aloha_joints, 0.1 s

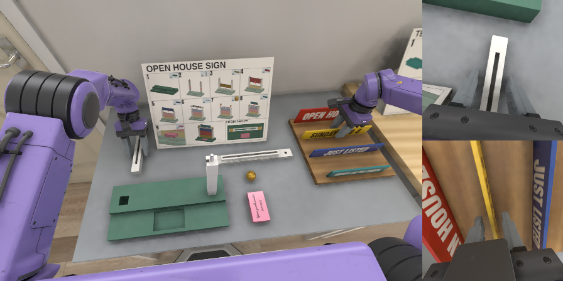R joints 129 64 23 80 93 75 -110, 501 -522 813, 0 0 -100, -100 -1 0, 32. L joints 112 -11 -10 68 41 -91 21, 501 221 784, -50 1 -87, 1 100 0, 48. Torso joints 679. Base. Head -6 56. Camera 121 -8 1383, 56 -6 -83, -10 -99 0
[1.960, -0.186, -0.172, 1.184, 0.722, -1.582, 0.370, 0.51, 2.245, 1.110, 0.401, 1.398, 1.620, 1.307, -1.925, 0.34, 0.679, 0.000, 0.000, 0.000, -0.103, 0.977]

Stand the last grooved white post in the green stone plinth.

[1.958, -0.186, -0.172, 1.182, 0.722, -1.584, 0.372, 0.09, 2.242, 1.108, 0.402, 1.395, 1.622, 1.307, -1.926, 0.00, 0.679, 0.000, 0.000, 0.000, -0.103, 0.977]
